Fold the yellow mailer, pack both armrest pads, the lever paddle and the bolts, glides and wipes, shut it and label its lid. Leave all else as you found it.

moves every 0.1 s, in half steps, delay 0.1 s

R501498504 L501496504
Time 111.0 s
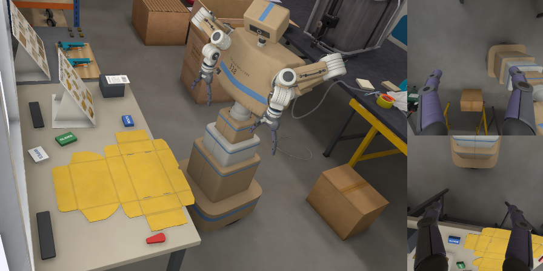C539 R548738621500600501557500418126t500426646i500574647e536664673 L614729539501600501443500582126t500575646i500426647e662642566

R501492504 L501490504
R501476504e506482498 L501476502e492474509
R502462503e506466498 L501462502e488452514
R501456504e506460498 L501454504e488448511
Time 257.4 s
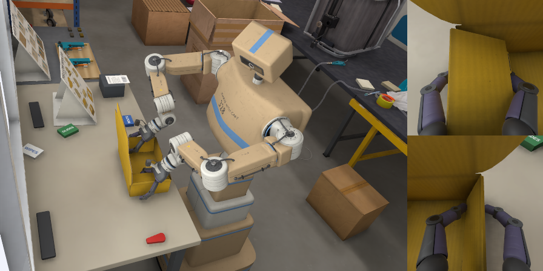C539 R472776545433568469467510594028t500478645i500522644e489702606 L495779492443579480467500594081t500554646i500456647e555709458

R500506507502498506500t500514497i500490498
R502504509503498508500t500514496i500488497
R502504509503498508500t500515495i500487496 Li500499500
R500504510503498508500t500517494i500486495
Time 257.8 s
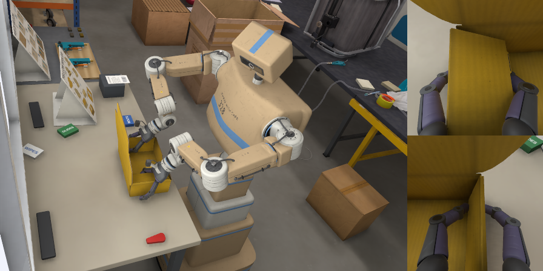C539 R471777545432568472467505594020t500482645i500519644e489704604 L495779492443579480467500594083t500554646i500455647e555709458

R500502510503498508500t500517494i500485495
Rt500518493i500484494e501494494
Rt500519493i500483494
Rt500519492i500481493
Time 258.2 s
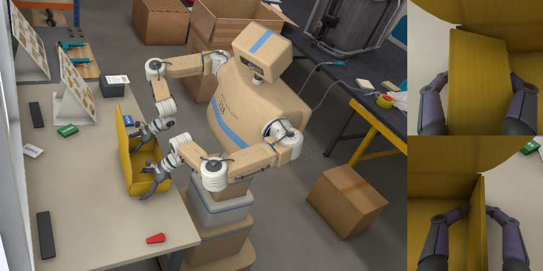C539 R471777545431568475467501594015t500485645i500517644e490704600 L495779492443579480467500594083t500554646i500455647e555709458

Rt500519491i500480492
Rt500520491i500478491
R502500509t500521490i500477490
hold
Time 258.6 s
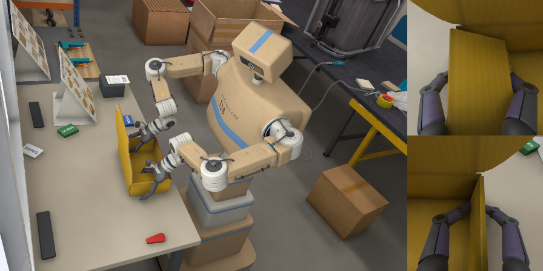C539 R471777545431568475467501594013t500486646i500516644e490704599 L495779492443579480467500594083t500554646i500455647e555708458

R504500505488496501500t500522489i500475489
R504500502484496499500t500512495i500487495
R506502501483496500500t500499500i500499500
R506504501t500507497i500491498
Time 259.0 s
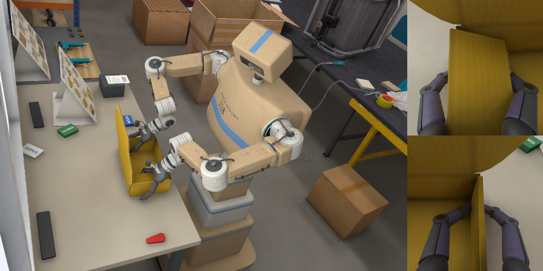C539 R471777545432568473468506595013t500487645i500518644e490703602 L495779492443579480467500594083t500554646i500455647e555708458

R502508506495494504500t500518491i500475490
R502514509502494506500t500528484i500461479
R501518512504494509500t500527484i500461478
R501518514504492509500
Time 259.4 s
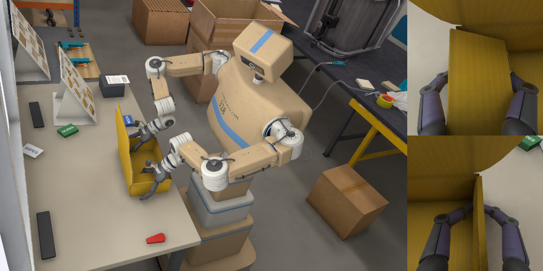C539 R471777545432569474470506595007t500492644i500516644e490704603 L495779492443579480467500594083t500555646i500455647e555708458

R502516513t500521487
Ri500464480
hold
hold
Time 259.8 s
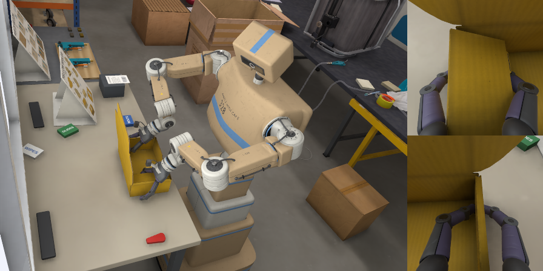C539 R471778545432569476472505596003t500495643i500515643e490705601 L495779492443579480467500594083t500555646i500455647e555709458

R504516512496486508500
R505516514490486507500
R506518515492484509500
R507520520498482511500
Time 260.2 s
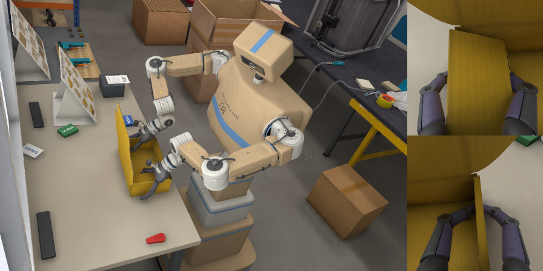C539 R471777544433568472474514596003t500498642i500519643e490705604 L495779492443579480467500594082t500553646i500455647e555709458

R498500497500500500500t500515489 L498500497500500500500
L498500497
R502500496
Rt500519488i500465481
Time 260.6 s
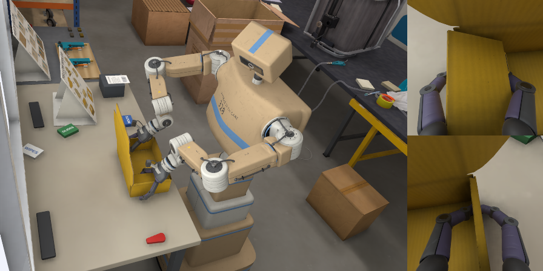C539 R469778544434570475478513597002t500496642i500515643e490705603 L495779492442579481467498594076t500548646i500455647e556709457

hold
hold
R509508498 L505508496492500493500
R509514498 L507514492488498487500e484492529
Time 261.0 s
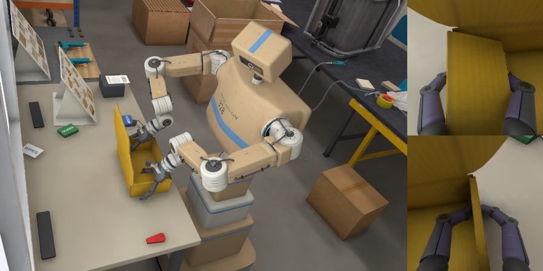C539 R469777544433570473477515596003t500496642i500516643e490705604 L495779492442579480467500594076t500547646i500455647e555708458

R510520500t500518488i500464480 L507516492t500498500e486492525
R510524500
R510526500
Rt500517489i500465481 L505516496492502493500
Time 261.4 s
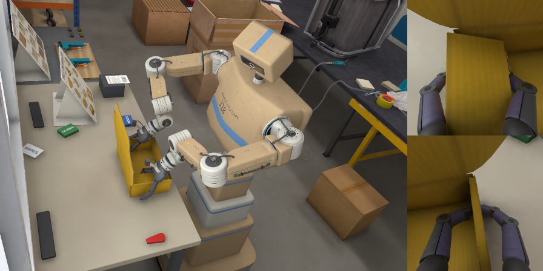C539 R469778544433570474478515596002t500497641i500516643e490705604 L495779491445581478466502594078t500550646i500455647e554706460

R511526502t500515491i500466483
hold
Ri500467484
Rt500514492
hold
hold
Rt500516490i500464481
Rt500517489i500463480
hold
R510524503
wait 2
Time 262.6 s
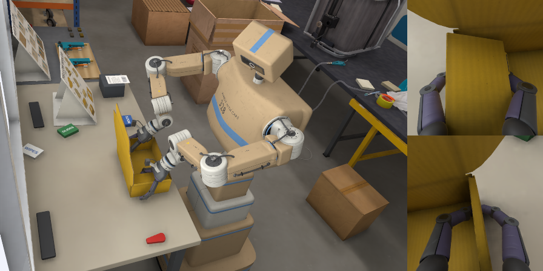C539 R469778544434570473479517596003t500497641i500517643e490705605 L495779491445581478466503594078t500549646i500455647e554706460

R510526500t500513492i500468484
Rt500511494i500471488
Rt500509495i500474489
Rt500508496i500474490
R510526503i500475490
hold
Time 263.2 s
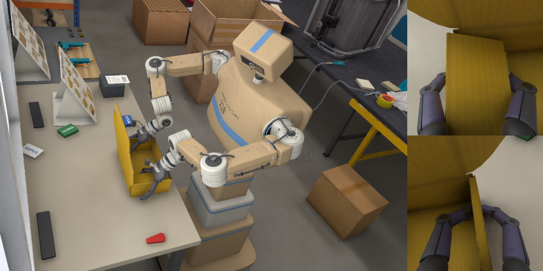C539 R469778543434570473479517596003t500497641i500518643e490705605 L495779491445581478466503594078t500549646i500455647e554706460

hold
Ri500474490
Ri500473490
hold
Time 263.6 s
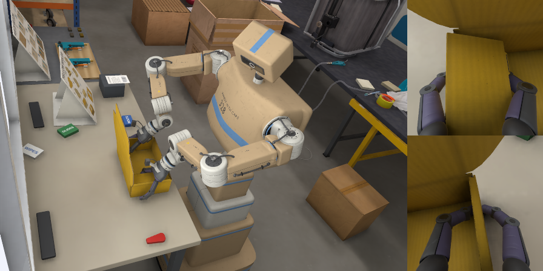C539 R469778543434570473479517596003t500498641i500518643e490705605 L495779491445581478466503594078t500549646i500455647e554706460

hold
hold
hold
hold
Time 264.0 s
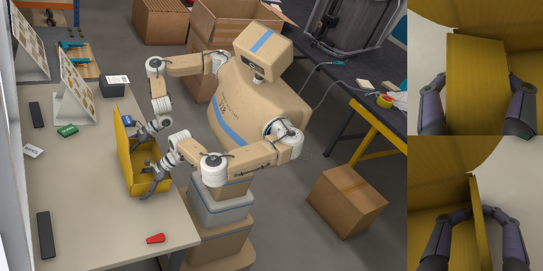C539 R469778543434570473479517596004t500498641i500518643e490705605 L495779491445581478466503594078t500549646i500455647e554706460

hold
Ri500474490
hold
hold
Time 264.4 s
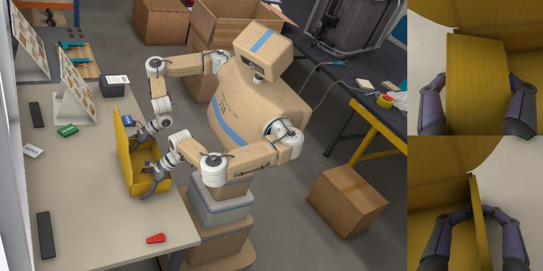C539 R469778543434570473479517596004t500498641i500518643e490705605 L495779491445581478466503594078t500549646i500455647e554706460

hold
hold
Ri500473490
hold
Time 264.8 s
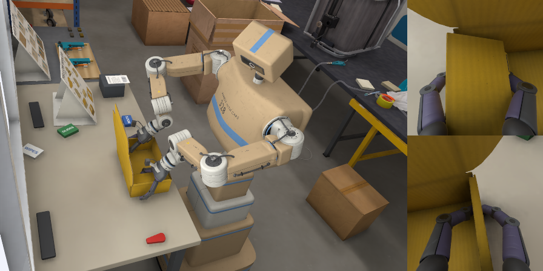C539 R469778543434570473479517596004t500498641i500518643e490705605 L495779491445581478466503594078t500549646i500455647e554706460

hold
L498496504502498503500
L492476513514494512500i500499500
Ri500474490 L487462512520494520500t500501500i500496500
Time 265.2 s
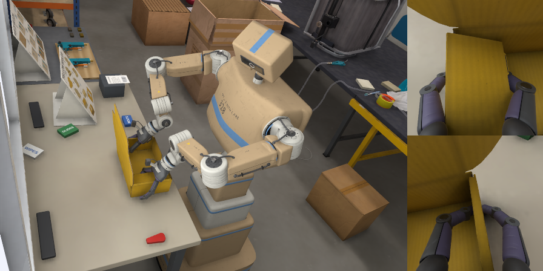C539 R469778543434570473479517596003t500498641i500518644e490705605 L495778492443580480465498594075t500546646i500455647e554707459

L490460507521496522500t500508500i500491500
L492462503522496523500t500512500i500488500
R512518499t500507496i500477491 L496464501525498524500t500510500i500490499
L498466501527498522500t500506500i500492499
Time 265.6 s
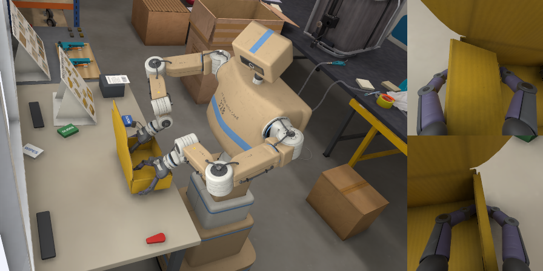C539 R469779544433570473477515596003t500496641i500516643e490705605 L492770494431572491463476590093t500555646i500445647e558706451

Rt500507497i500478492 L500468497530498520500t500500499i500498499
Rt500509497i500476491 L504472495532498519500t500498500
Rt500510495i500474489 L507476492530500517500t500495500i500504500
L506478491528502514500i500506500
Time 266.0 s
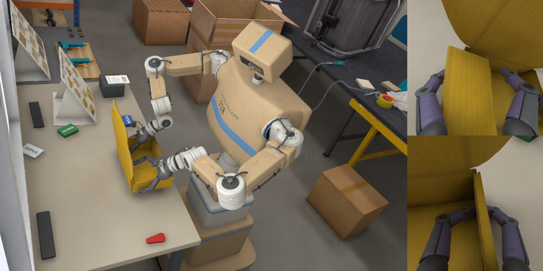C539 R469779544433569473476515596003t500496641i500516644e489705605 L492763493422562505466452581099t500556646i500441646e568706439

Rt500509496i500476490 L504482489526502511500i500507501
Rt500508497i500477491 L504494489516500508500t500488500i500522501
L504502489t500482500i500530500
L506508491t500475498i500541495
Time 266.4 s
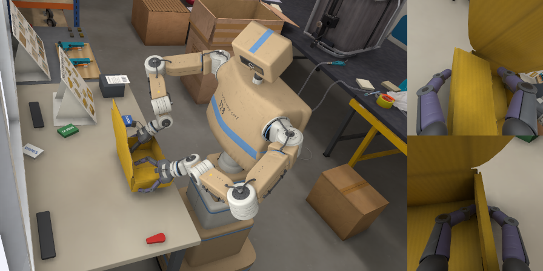C539 R469779544433569472476516596003t500496641i500516644e489704606 L492761491418556513470439573081t500548646i500450647e577707431

Rt500507497i500479492 L507508492t500481498i500535494
Rt500506497i500480492 L505508496490502497500t500486497i500528493
Rt500506498i500480493 L504510502478502491500t500493499i500521495
Rt500505498i500481493 L501514504473500488500t500502501i500507499
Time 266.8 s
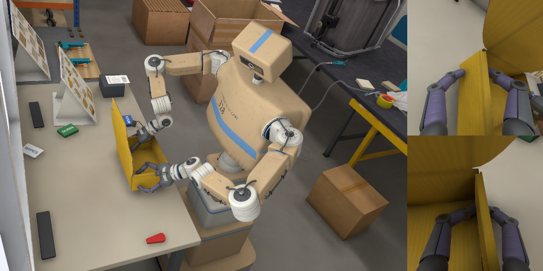C539 R469779544433569471475516595003t500496641i500516644e489704607 L493763488419558510469443576036t500528645i500475645e579707430

L500514507470500487500t500508502i500498501
L499514506469500488500t500506501i500496501
L500516503470500487500t500501501i500496501
L500516503472500486500t500496500i500497501
